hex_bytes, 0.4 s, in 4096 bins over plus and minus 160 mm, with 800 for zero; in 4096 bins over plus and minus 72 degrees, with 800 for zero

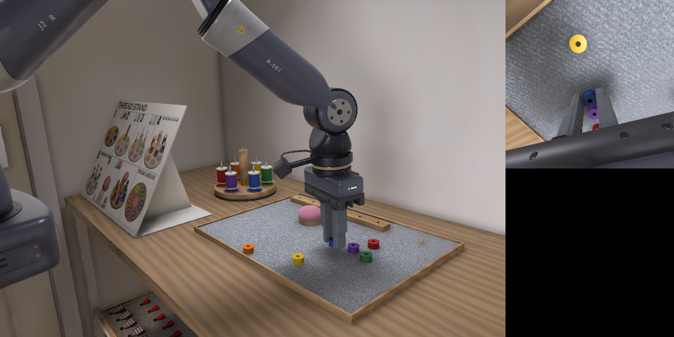R 127 292 624, 4 100 1, -38 0 92, 20. Base. Camera 333, -1 25 97, 100 5 0

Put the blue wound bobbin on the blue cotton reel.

7DCB3B6E27F680175FD70800800800
